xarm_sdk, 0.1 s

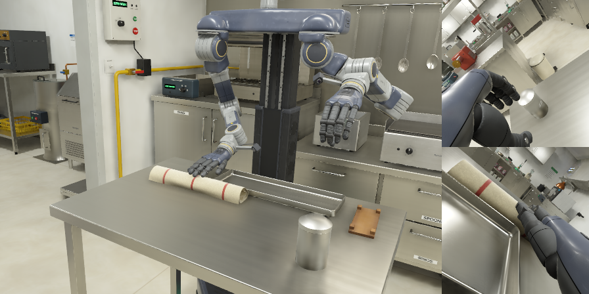R 369 -5 -15, 47 2 -88, 88 5 47, 30, tips 55 104 74, 27 143 96, 4 154 102, -18 145 97, -40 120 88. L 438 379 225, 34 0 -94, -94 0 -34, 49, tips 15 -14 124, 21 -79 125, 4 -79 126, -12 -80 122, -28 -81 109. Base. Camera 1314 612 448, -82 -51 -28, -53 85 3
right.set_servo_cartesian([369.1, -4.9, -15.4, 152.1, 0.2, 93.1])
right.set_gripper_position(263)
right.move_thumb(55.3, 103.8, 74.4)
right.move_index(26.8, 143.2, 96.1)
right.move_middle(4.1, 153.7, 102.0)
right.move_ring(-17.7, 144.9, 97.1)
right.move_little(-39.6, 120.3, 88.5)
left.set_servo_cartesian([438.0, 378.8, 225.0, -160.2, -0.2, -90.1])
left.set_gripper_position(436)
left.move_thumb(15.0, -14.5, 124.1)
left.move_index(20.7, -78.6, 125.5)
left.move_middle(4.2, -78.8, 125.5)
left.move_ring(-12.3, -79.5, 121.9)
left.move_little(-27.5, -81.5, 109.5)
base.move(0.0, 0.0, 0.0)

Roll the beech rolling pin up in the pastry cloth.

right.set_servo_cartesian([368.7, -4.1, -12.8, 152.2, 0.2, 93.1])
right.move_thumb(55.6, 103.6, 74.4)
right.move_index(26.7, 143.2, 97.2)
right.move_middle(4.1, 152.9, 101.8)
right.move_ring(-17.5, 144.2, 97.2)
right.move_little(-40.3, 122.6, 85.3)
left.set_servo_cartesian([437.8, 378.7, 225.0, -160.2, -0.2, -90.1])
left.set_gripper_position(435)
left.move_thumb(15.2, -14.3, 124.0)
left.move_index(20.6, -79.4, 125.4)
left.move_middle(3.9, -79.5, 125.7)
left.move_ring(-13.1, -79.8, 121.5)
left.move_little(-27.4, -81.4, 109.5)
base.move(-0.2, 0.0, 0.0)
